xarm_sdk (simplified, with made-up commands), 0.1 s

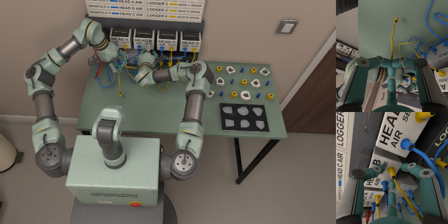R 715 -56 1049, 98 -1 -21, -20 9 -97, 41, tips 0 -26 147, 28 16 147, -23 14 147. L 544 61 1090, 0 -42 -91, 50 78 -36, 0, tips 0 7 134, 7 -4 134, -7 -5 134. Base. Camera -284 -134 2035, 53 -3 -85, 2 -100 5
right.set_servo_cartesian([715.1, -55.5, 1048.9, -101.9, 5.1, -91.9])
right.set_gripper_position(244)
right.move_thumb(0.0, -26.5, 146.6)
right.move_index(27.6, 15.6, 147.0)
right.move_middle(-23.4, 13.6, 146.8)
left.set_servo_cartesian([543.8, 60.5, 1089.9, -158.1, 12.2, 152.1])
left.set_gripper_position(0)
left.move_thumb(0.0, 6.6, 134.2)
left.move_index(7.0, -4.4, 133.6)
left.move_middle(-6.6, -4.6, 133.5)
base.move(0.0, 0.0, 0.0)

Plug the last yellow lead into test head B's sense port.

right.set_servo_cartesian([706.0, -55.7, 1056.1, -102.7, 5.6, -92.2])
right.set_gripper_position(235)
right.move_thumb(0.0, -26.9, 146.9)
right.move_index(26.0, 15.5, 147.0)
right.move_middle(-23.2, 13.3, 146.8)
left.set_servo_cartesian([543.4, 60.6, 1090.3, -158.1, 12.2, 152.1])
left.set_gripper_position(70)
left.move_thumb(0.0, -9.4, 120.5)
left.move_index(-14.0, 7.6, 113.5)
left.move_middle(13.4, 8.3, 113.4)
